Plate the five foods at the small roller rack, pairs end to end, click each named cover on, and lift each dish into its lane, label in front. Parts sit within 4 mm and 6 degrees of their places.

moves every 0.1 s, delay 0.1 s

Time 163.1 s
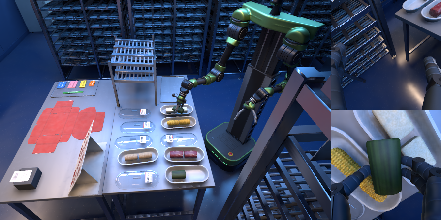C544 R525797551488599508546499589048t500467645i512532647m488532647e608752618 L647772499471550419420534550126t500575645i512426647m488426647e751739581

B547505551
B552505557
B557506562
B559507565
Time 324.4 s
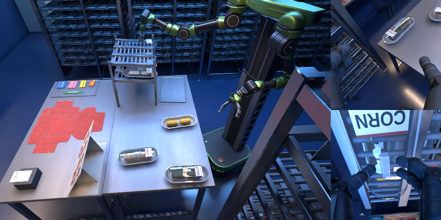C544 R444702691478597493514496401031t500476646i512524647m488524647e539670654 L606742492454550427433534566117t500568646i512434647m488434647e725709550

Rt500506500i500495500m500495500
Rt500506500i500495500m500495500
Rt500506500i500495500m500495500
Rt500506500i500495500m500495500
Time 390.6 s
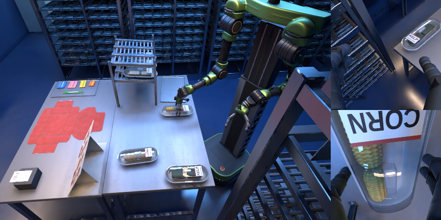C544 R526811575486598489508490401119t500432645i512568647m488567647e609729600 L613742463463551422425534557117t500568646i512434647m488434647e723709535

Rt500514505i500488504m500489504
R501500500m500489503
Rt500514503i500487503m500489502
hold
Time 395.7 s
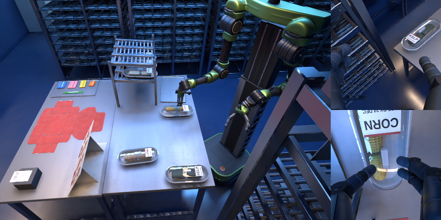C544 R528793575488599493508494401033t500475646i512525646m488526646e612729602 L613742463463551422425534557117t500568646i512434647m488434647e723709535

R494521499
R495526500
R497525500
R499519500
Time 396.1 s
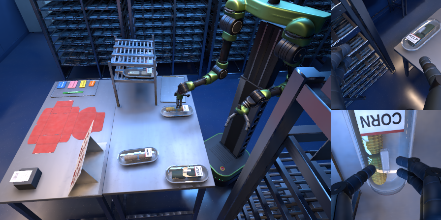C544 R526801574488599494508495400035t500474645i512525646m488526646e609729600 L613742463463551422425534557117t500568646i512434647m488434647e723709535

hold
hold
hold
Rt500507500i500494500m500494500
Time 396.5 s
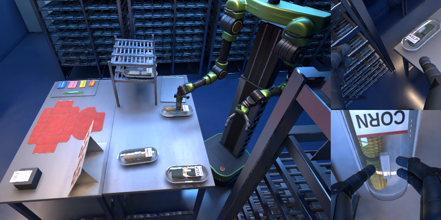C544 R526803574488599494508495400035t500474645i512525646m488526646e609729600 L613742463463551422425534557117t500568646i512434647m488434647e723709535

Rt500512500i500489500m500488500
Rt500512500i500489500
Rt500503500i500498500m500498500
Rt500511495i500491497m500492497
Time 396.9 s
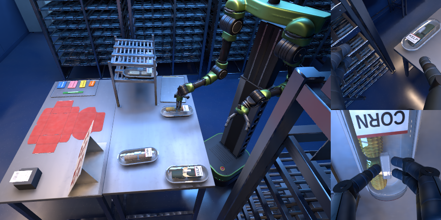C544 R526803574488599494508495400015t500484646i512516647m488516647e609729600 L613742463463551422425534557117t500568646i512434647m488434647e723709535

Rt500521489i500483493m500484493
Rt500530483i500475489m500475489
Ri500476489m500476489
hold
R500498501
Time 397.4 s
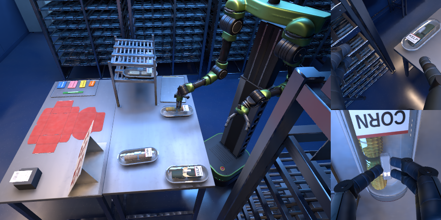C544 R526803574488599494508495400010t500487644i512514646m488514645e609729600 L613742463463551422425534557117t500568646i512434647m488434647e723709535

R500496501
R500494501
R501494500
R501495500
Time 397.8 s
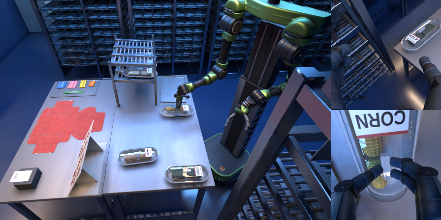C544 R526801574488599494508495400010t500487644i512514646m488514645e609729600 L613742463463551422425534557117t500568646i512434647m488434647e723709535

hold
hold
hold
R500491500
R500483499
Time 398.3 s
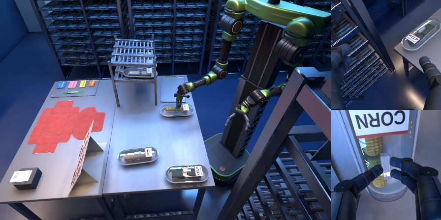C544 R526801574488599494508495400010t500487644i512514646m488514645e609729600 L613742463463551422425534557117t500568646i512434647m488434647e723709535

R501475491
R502473481
R504480464
R506490450
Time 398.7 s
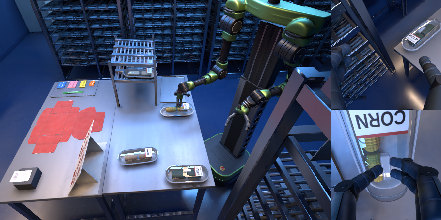C544 R526793569487599494508495400010t500487644i512514646m488514645e608729599 L613742463463550422425534557117t500568646i512434647m488434647e723709535

R508497440
R508500437
R508501438
R508501443
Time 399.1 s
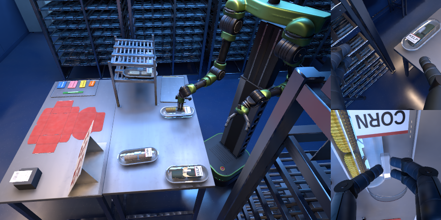C544 R528792552487599495508496400010t500487644i512514646m488514645e601728592 L613742462464551422425534557117t500568646i512434647m488434647e723709535

R507500454
R505500467
R503500481
hold
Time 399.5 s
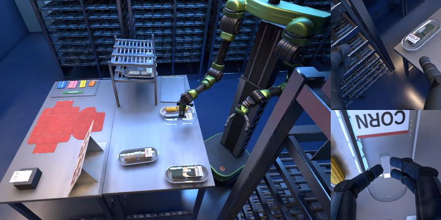C544 R530793537487599495508496400010t500487644i512514646m488514645e597726585 L613742462463551422425534557117t500568646i512434647m488434647e723709535

hold
R501499500
hold
hold
R501507501499500500500t500527485i500476488
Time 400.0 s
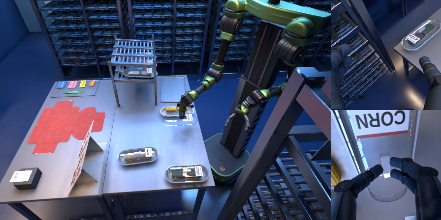C544 R530793536488599494508495400010t500487644i512514646m488514645e597726585 L613742462463551422425534557117t500568646i512434647m488434647e723709535

R501516501498500500500
R501529502497501499500
R500537502
R500540502498500500500
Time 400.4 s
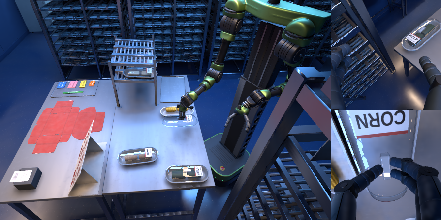C544 R530799536488599492508493401010t500487644i512514645m488514645e596726584 L613742462463551422425534557117t500568646i512434647m488434647e723709535

R501537501
R501530501499500500500
R501521500t500521490i500481492m500482492
Rt500507497i500493498m500494498
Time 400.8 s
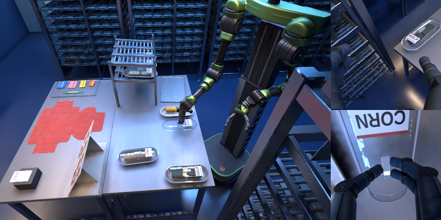C544 R530810536488599491508492401010t500487644i512514646m488514645e594725582 L613742462463551422425534557117t500568646i512434647m488434647e723709535

R501503501t500499500i500501500m500501500
R501498501t500498500i500502500m500502500
R501496501t500497500i500503500m500503500
R501495501i500503500m500503500
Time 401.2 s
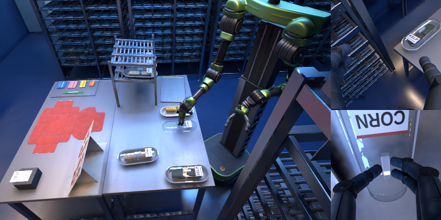C544 R530812536488599491508492401015t500484644i512516646m488517646e594725582 L613742462463551422425534557117t500568646i512434647m488434647e723709535

R500495501t500498500
Rt500497500i500502500
Rt500496501i500502500m500502500
R501499501
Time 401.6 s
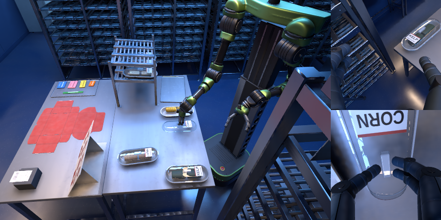C544 R530811536488599491508492401021t500481644i512519646m488519646e594725583 L613742462463551422425534557117t500568646i512434647m488434647e723709535

Rt500497501i500502500
Rm500501501
hold
R501494500
R501485500
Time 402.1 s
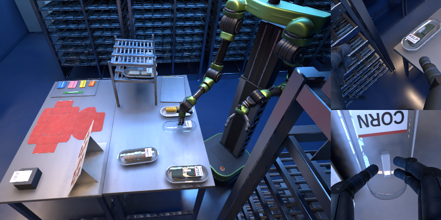C544 R530810536488599491508492401025t500479645i512521646m488521647e594725583 L613742462463551422425534557117t500568646i512434647m488434647e723709535

R502474506t500491501i500509501m500509500
R505464516501500500500t500484501i500515501m500515500
R509466532501500501500t500486500i500514500
R514477549502500501500
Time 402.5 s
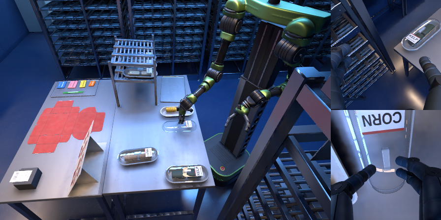C544 R531801540488599491508492401049t500466646i512532647m488532647e598727588 L612742462463551422425534557117t500568646i512434647m488434647e723709535

R518490562503500501500
R520497568503500501500
R520500569503500501500
R519501567503500501500
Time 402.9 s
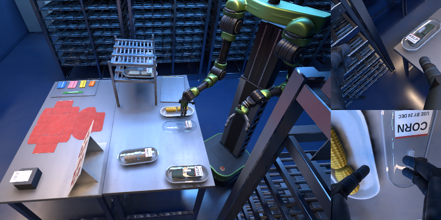C544 R536798558487599494508495400055t500463645i512536646m488536647e611729601 L613742463463551422425534557117t500568646i512434647m488434647e723709535

R517501558503500501500
R514500546
R510500530502500501500
R505500516
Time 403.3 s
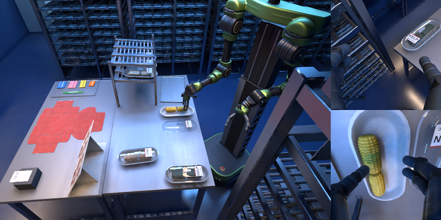C544 R542799576487599496508497400056t500463645i512536646m488536647e622728608 L613742463463550422425534557117t500568646i512434647m488434647e723709535

R502500507
hold
hold
hold
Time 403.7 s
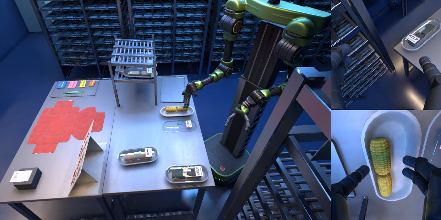C544 R542799579486599497508498400056t500463645i512536646m488536647e623728609 L613742463463551422425534557117t500568646i512434647m488434647e723709535

R497505497
R493510494500501500500
R491515492
R492517493
R495517495
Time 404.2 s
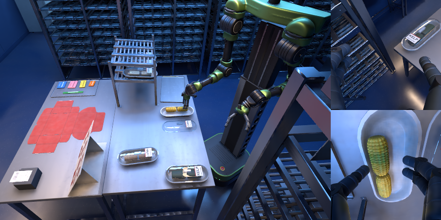C544 R540803577486599497507498400056t500463645i512536646m488536647e620728607 L613742463463551422425534557117t500568646i512434647m488434647e723709535

R497515498
R499510500
hold
hold
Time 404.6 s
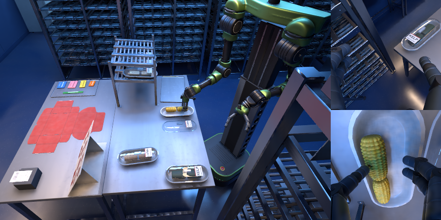C544 R539807576486599497507498400056t500463645i512536646m488536647e618728605 L613742463463551422425534557117t500568646i512434647m488434647e723709535

hold
hold
R501500500
R501501500
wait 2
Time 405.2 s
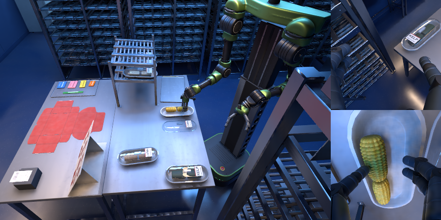C544 R539807576486599497507498400056t500463645i512536646m488536647e618728606 L613742463463551422425534557117t500568646i512434647m488434647e723709535

R500500499
hold
R500500497
R501500496
R501500494
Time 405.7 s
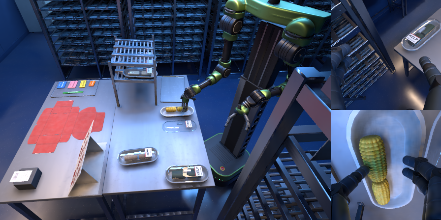C544 R539807575486599497507498400056t500463645i512536646m488536647e617728605 L613742463463551422425534557117t500568646i512434647m488434647e723709535

R501499493
R501499491
R501500490
R501500490
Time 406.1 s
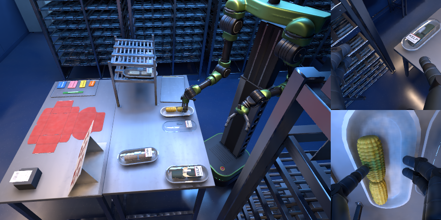C544 R540807573486599497507498400056t500463645i512536646m488536647e616728605 L613742463463550422425534557117t500568646i512434647m488434647e723709535

R501501490499500499500
R501501490
R501501490t500501501
R501502489t500503501
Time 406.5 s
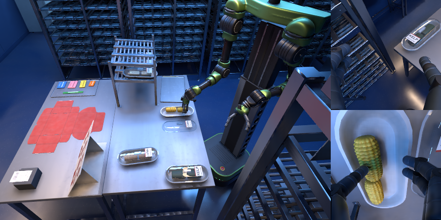C544 R540806570486599498507499400058t500461645i512536646m488536647e615729604 L613742463463550422425534557117t500568646i512434647m488434647e723709535

R501502489
R501502489t500505500
R501503490t500506500
R501503491
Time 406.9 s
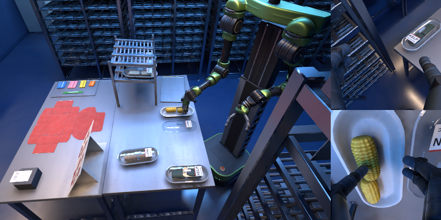C544 R540806566486599498507499400056t500463645i512536646m488536647e613729602 L613742463463550422425534557117t500568646i512434647m488434647e723709535

R501502493
R501502494
R501502496
Rt500498500
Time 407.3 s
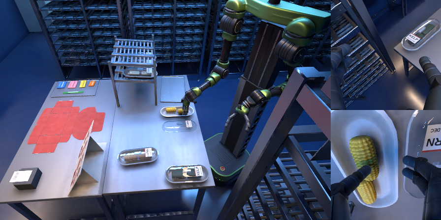C544 R540806564486599498507499400052t500467645i512536646m488536647e612729602 L613742462463551422425534557117t500568646i512434647m488434647e723709535

R501501499
Rt500496501
R501501501t500496501
Rt500496501
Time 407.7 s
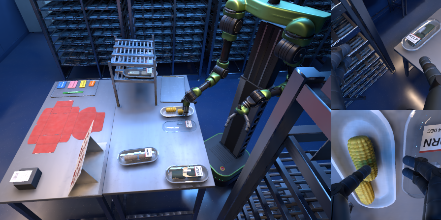C544 R540806563487599497507498400054t500465646i512536646m488536647e612729602 L613742462463551422425534557117t500568646i512434647m488434647e723709535

Rt500496500
hold
hold
hold
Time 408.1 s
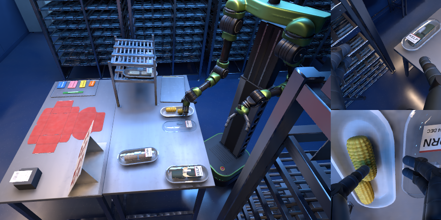C544 R540806563487599497507498400056t500463645i512536646m488536647e612729602 L613742462463551422425534557117t500568646i512434647m488434647e723709535

hold
R500495501
R498488502
R488486506
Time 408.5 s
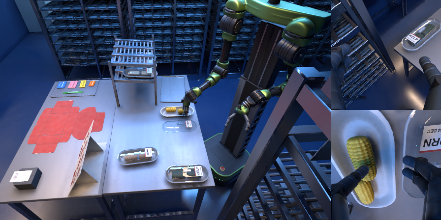C544 R540804563487599497507498400057t500462646i512536646m488536647e612729602 L613742462463551422425534557117t500568646i512434647m488434647e723709535

R477488510t500501500
R461494516
R450498520
R446501522t500501500
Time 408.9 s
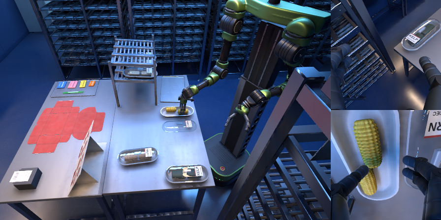C544 R530802567487599496507497400057t500462646i512536646m488536647e608729599 L613742463463550422425534557117t500568646i512434647m488434647e723709535

R449503521500499501500
R460506516
R473510511
R486513506
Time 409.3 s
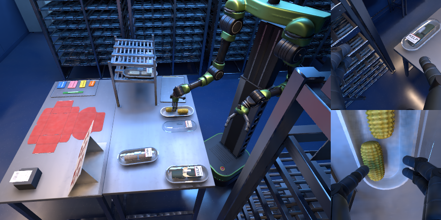C544 R515804573487599496508497400056t500463646i512536646m488536647e599728595 L612742463463551422425534557117t500568646i512434647m488434647e723709535

R495514503
hold
hold
hold
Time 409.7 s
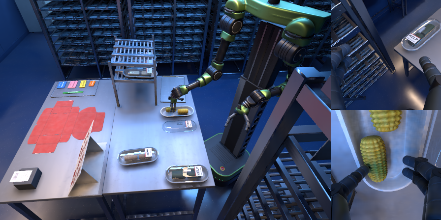C544 R514807574486599496508497400056t500463646i512536646m488536647e597727595 L613742463463551422425534557117t500568646i512434647m488434647e723709535

R500500500
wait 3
R501499500501501500500
hold
R500500500
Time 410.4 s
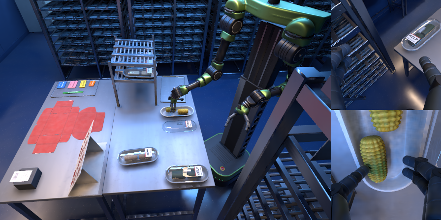C544 R514807574486599497507498400056t500463646i512536646m488536647e597727594 L613742463463551422425534557117t500568646i512434647m488434647e723709535

R500500499
hold
R501500497
R501500496
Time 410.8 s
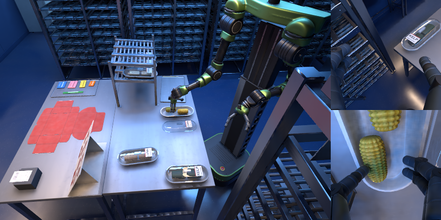C544 R514807573486599497507498400056t500463646i512536646m488536647e597727594 L613742463463551422425534557117t500568646i512434647m488434647e723709535

R501500494
R501499493
R501499491t500501500
R501500491
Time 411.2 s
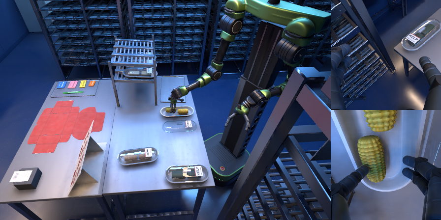C544 R514807571486599497507498400056t500462645i512536646m488536647e596727593 L613742463463551422425534557117t500568646i512434647m488434647e723709535

R502500490
R502501490
R502501490
R501501490t500502500
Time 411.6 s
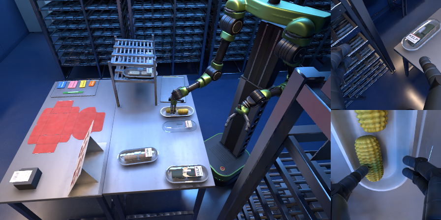C544 R514806568486599498507499400058t500460645i512536646m488536647e595727592 L613742463463550422425534557117t500568646i512434647m488434647e723709535

R501501489
R501502489t500504500
R502502489t500505500
R502502490
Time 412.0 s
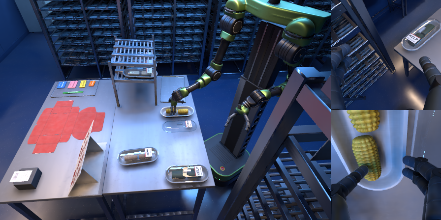C544 R514806564486599499507500400056t500463645i512536646m488536647e594726591 L613742462463550422425534557117t500568646i512434647m488434647e723709535

R502502492
R502503493
R501503494
R501502496
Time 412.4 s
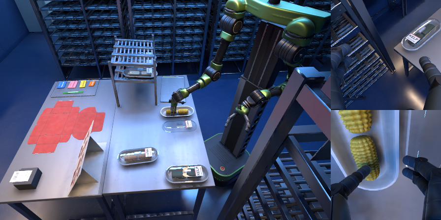C544 R515806561486599498507499400052t500467645i512536646m488536647e593726590 L613742462463551422425534557117t500568646i512434647m488434647e723709535

R501501497t500499501
R501501499t500497501
Rt500496501
Rt500496501
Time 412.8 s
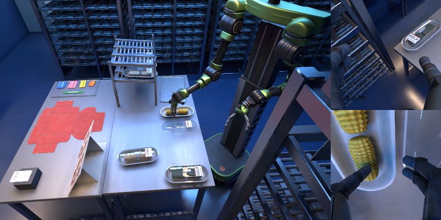C544 R515806561486599498507499400053t500466645i512536646m488536647e593726589 L613742462463551422425534557117t500568646i512434647m488434647e723709535

Rt500495501
hold
Rt500496500
Rt500496500
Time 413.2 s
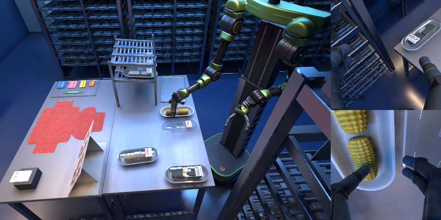C544 R515805561486599498507499400055t500463646i512536646m488536647e593726589 L613742462463551422425534557117t500568646i512434647m488434647e723709535

hold
hold
hold
R501500501
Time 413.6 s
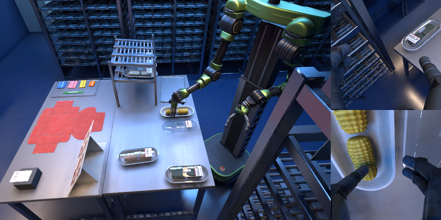C544 R515806561486599498507499400057t500461645i512536646m488536647e593726589 L613742462463551422425534557117t500568646i512434647m488434647e723709535

R501497501t500499500
R501492501
R501487501t500501500
R501482501t500502500
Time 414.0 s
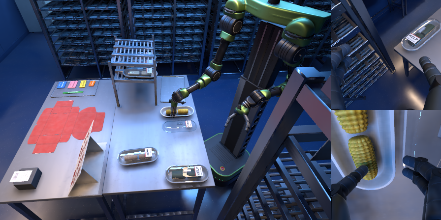C544 R515804561486599497507498400058t500461646i512536646m488536647e594726590 L612742462463551422425534557117t500568646i512434647m488434647e723709535

R503480499t500504500i500496500m500495500
R511485488499500501500t500512500i500489500m500489500
R521492474499500502500t500502500i500499500m500498500
R530499462498500503500t500506499i500496500m500496499
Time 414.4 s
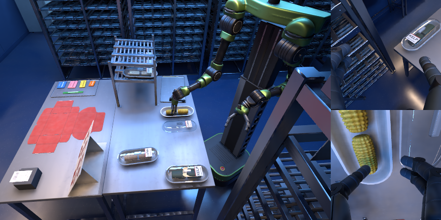C544 R518799556485599497507498400045t500468646i512531647m488530647e596727591 L613742463464551422425534557117t500568646i512434647m488434647e723709535

R535503455498500503500t500505500i500495500m500496500
R536505454497499503500t500504499i500497499m500496499
R534506457497499502500t500502500i500498500m500497500
R527505466497499502500t500502500i500499500
